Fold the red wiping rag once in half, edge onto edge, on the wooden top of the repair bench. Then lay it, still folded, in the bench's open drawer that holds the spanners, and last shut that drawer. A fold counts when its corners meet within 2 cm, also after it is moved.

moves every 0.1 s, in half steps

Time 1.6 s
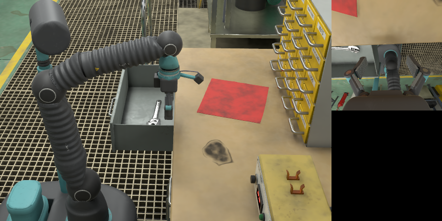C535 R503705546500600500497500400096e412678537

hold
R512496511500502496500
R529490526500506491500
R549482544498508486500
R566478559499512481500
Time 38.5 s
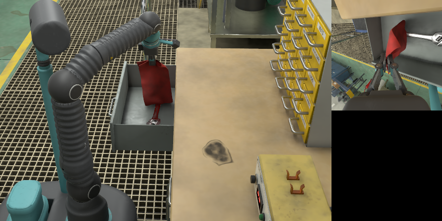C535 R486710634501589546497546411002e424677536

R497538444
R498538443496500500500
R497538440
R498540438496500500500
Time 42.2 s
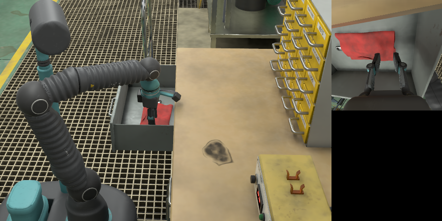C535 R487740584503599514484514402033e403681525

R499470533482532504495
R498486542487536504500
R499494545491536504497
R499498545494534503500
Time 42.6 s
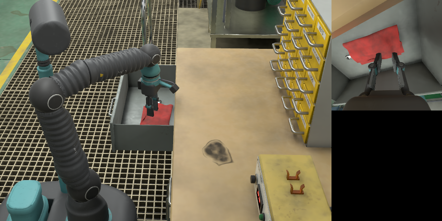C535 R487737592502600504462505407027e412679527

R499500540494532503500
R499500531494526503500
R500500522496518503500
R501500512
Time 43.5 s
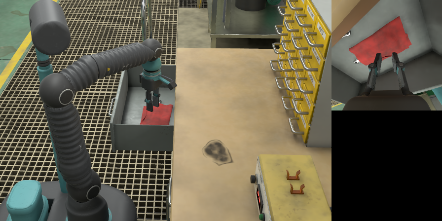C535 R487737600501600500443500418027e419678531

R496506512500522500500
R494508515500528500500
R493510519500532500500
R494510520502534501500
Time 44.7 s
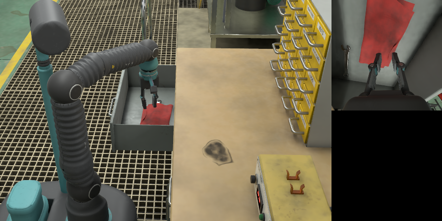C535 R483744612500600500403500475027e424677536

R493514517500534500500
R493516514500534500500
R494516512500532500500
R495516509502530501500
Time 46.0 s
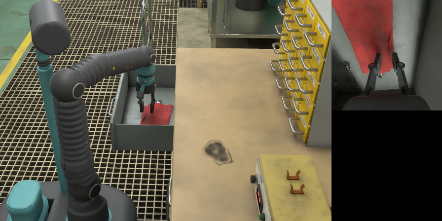C535 R480752615500600500401500515024e425677537

R497526496
R500516500
hold
R500500500
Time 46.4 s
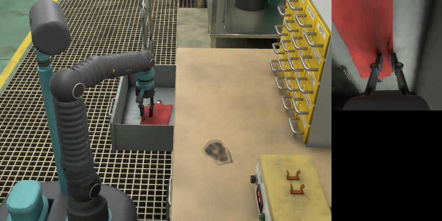C535 R480756615500600500401500515021e425677537

R501500498500500500479
hold
R500500500
hold
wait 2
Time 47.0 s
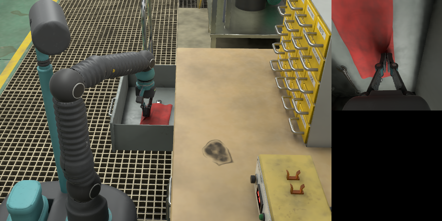C535 R480756615500600500401500515001e425677537

R500498500
R499490497
R498484495500498500500
R497482494500494500500
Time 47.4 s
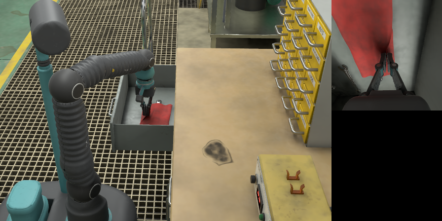C535 R480754614501600500401500515001e425677537

R497482492500492500500
R496484491500490500500
R496488491500490500500
R498494495
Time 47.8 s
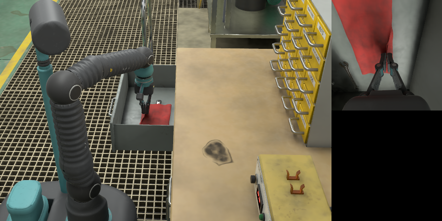C535 R479751613501600500400501508001e423677535

R499498497499498502500
hold
hold
hold
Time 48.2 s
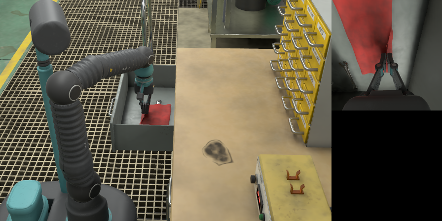C535 R479750612500600500400500507001e423677535

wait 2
R497506501500494500500
R493512501500490500500
R493514501500490500500
R496514500500494500500
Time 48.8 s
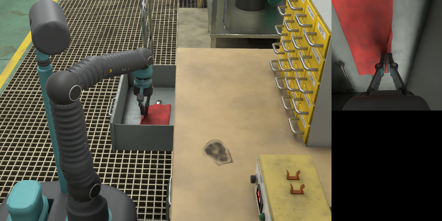C535 R478753612500600500400500502001e423677535

R497516501500496500500
R497516501500496500500
hold
hold
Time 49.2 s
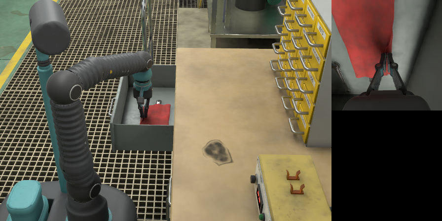C535 R477755613500600500400500499001e423677535

R500500500
hold
R500500500500500500520
hold
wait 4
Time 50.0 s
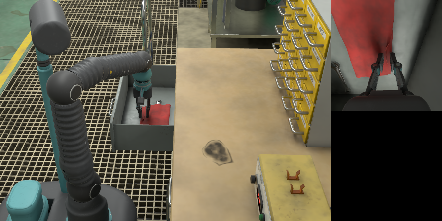C535 R477755613500600500400500499021e423677535

hold
hold
R500496500
R500478500500496500500
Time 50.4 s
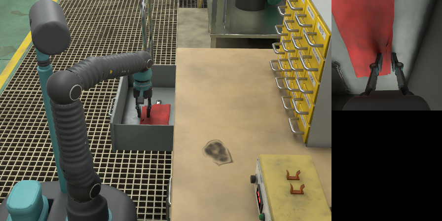C535 R477755613500600500400500499022e423677535

R500456500500490500500
R499446502500482500500
R499444506500474500500
R497450510500468500500
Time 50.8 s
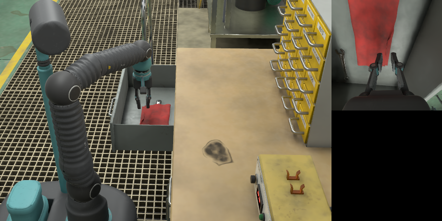C535 R477743614500600500401500483022e423677534

R496456512500464500500
R496460512500464500500
R494462511500464500500
R492464511500462500500
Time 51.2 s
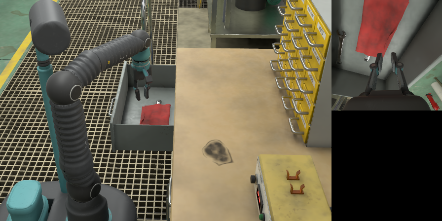C535 R476735616501600500410501457022e423677534

R491466513500462500500
R488468514499464502500
R486468513499464502500
R483470511502464501500
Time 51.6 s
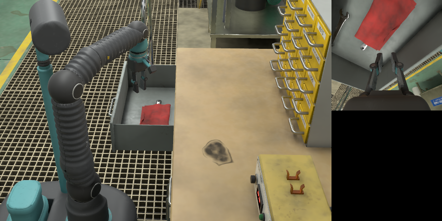C535 R473728619500600500425500434022e424677536

R480472512502462501500
R478472511500462500500
R477474513500464500500
R477476513500466500500
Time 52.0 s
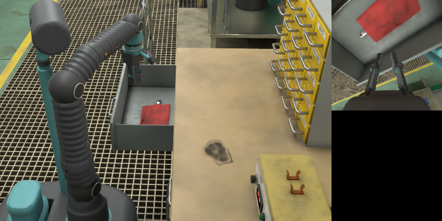C535 R468722622500600501446501416022e425677536

R479480509500470500500
R483482507500478500500
R488488505500484500500
hold
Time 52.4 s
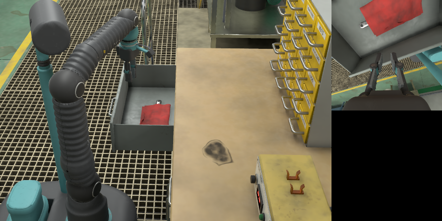C535 R465719623500600500459500409022e425677537

hold
hold
R484500501499492502495
R467500503499482502487
R450500505500474500500
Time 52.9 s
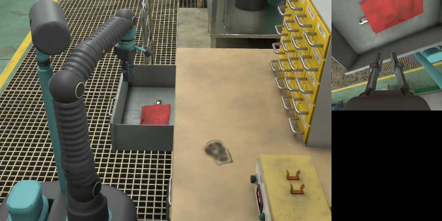C535 R462719623500600500465500406022e425677536

R437504508500470500478
R435512507500468500500
R444524507500470500500
R464542504501478498500
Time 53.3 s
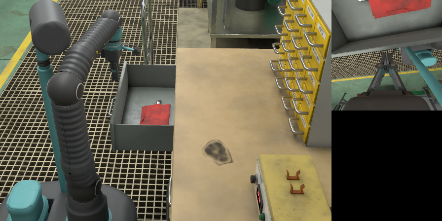C535 R449721625501600500487500401000e425677533

R483558502499486497500
R496562500500490496500
R500560500500492496500
R509544500501496494500
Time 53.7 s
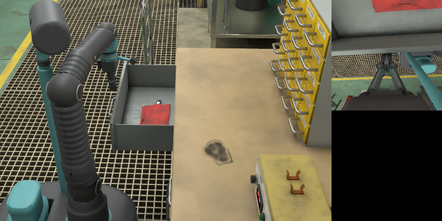C535 R447734625504600500496500400000e424677531

R518530500500498491500
R528514499500498487500
R532506499498500486500
R546500499499500479500
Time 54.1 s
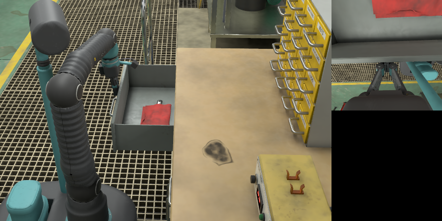C535 R451738625512599499497499400000e424677531

R556498500500500473500
R566498498500500466500
R573496498500500462500
R575494499501500460500
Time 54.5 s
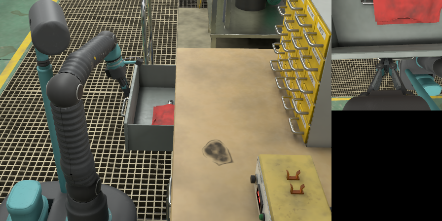C535 R463739625533595499497499400000e424677531

R576492497501500460500
R578492498499500459500
R585492497498500461500
R590492497499500463500
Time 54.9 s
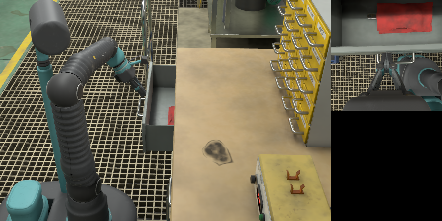C535 R478739625557582498497499400000e425677532

R594492497501500464500
R594494497501500464500
R594494497500500466500
R585494497499500468500
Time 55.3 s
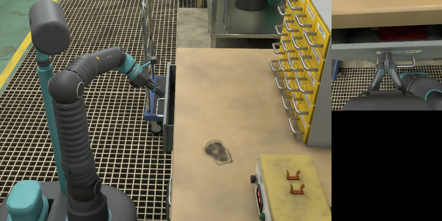C535 R497739624575566498497500400000e425677536

R574494496499500472500
R556496497499500479500
R539494498500500487500
R522494498
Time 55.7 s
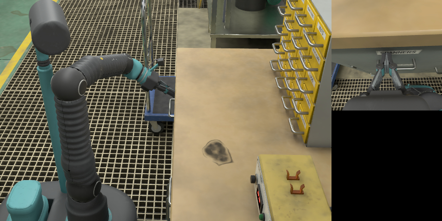C535 R507739624583555498497500400000e426677539

hold
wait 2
R510494498
R512494499
R514494498
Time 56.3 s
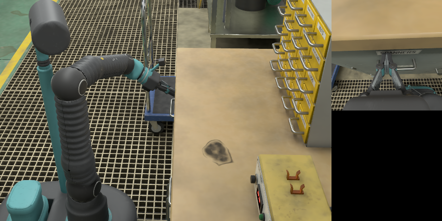C535 R508739624584555498497500400000e426677539

R514494498
hold
R512494499
R514494498
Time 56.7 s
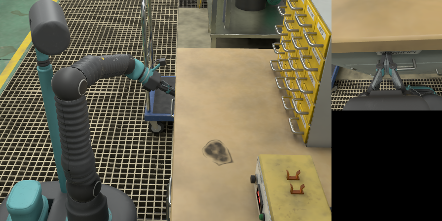C535 R509739624584555498497500400000e426677540

R514494498500500496500
hold
R512494499
R513494498
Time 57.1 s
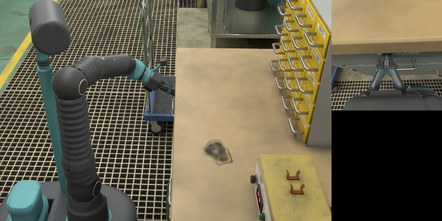C535 R510739624584554498497500400000e427677540

R514494498
hold
R513494498
R514494498
R516494499
R501500498500500500500
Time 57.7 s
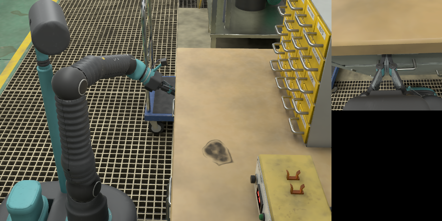C535 R510739624584554498497500400000e427677540

R500498500
hold
R503498499
R503498499501500498500
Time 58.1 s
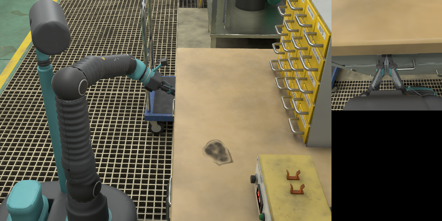C535 R510739623584554498497500400000e427677540

R502498501
R500496500
R488496501
R473496500498500499529
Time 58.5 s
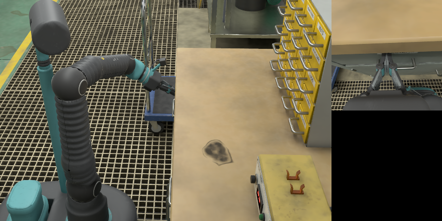C535 R509738624584554498497500400000e426677540

R450494501
R429490501500500500540
R419478503502500501540
R421470504500502500540
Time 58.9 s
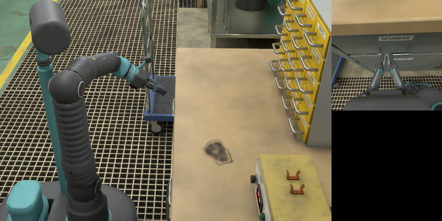C535 R494735624584554498497500400010e425677535

R436466501500502500540
R454466501500500500540
R478478500500500500540
R493492501500500500539
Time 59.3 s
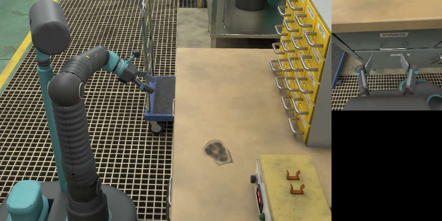C535 R486729624585553497497500400079e425677532

R500498500
hold
hold
hold
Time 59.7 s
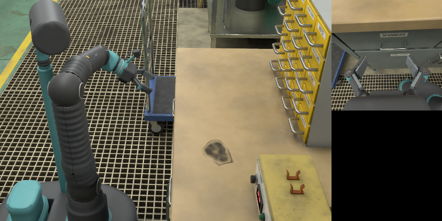C535 R486729624585553497497500400095e425677532

hold
hold
hold
hold
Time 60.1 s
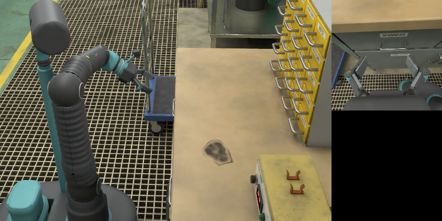C535 R486729624585553497497500400095e425677532

hold
hold
hold
hold
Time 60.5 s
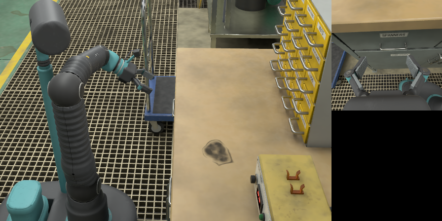C535 R486729624585553497497500400095e425677532

done
